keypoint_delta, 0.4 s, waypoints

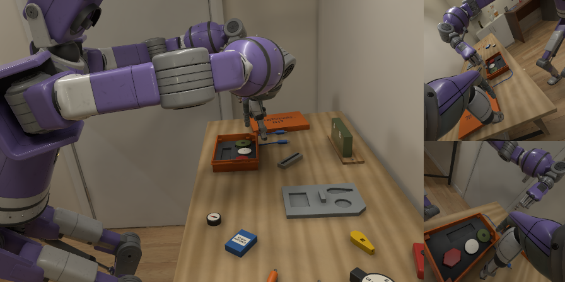R 75 377 893, 0 100 0, -32 0 95, 63, tips 15 -7 124, 15 100 126, 6 44 74, -10 40 66. L 51 360 1141, 0 100 0, -5 0 100, 22, tips 16 -21 125, 15 -72 126, 7 -43 74, -10 -40 66. Base. Camera 451, -5 41 91, 99 11 0

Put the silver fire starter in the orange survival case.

R531503471463501502539500500t500500500i500500500m500500500r500500499 L500500500500500505500500496t500500500i500501500m500500500r500500500
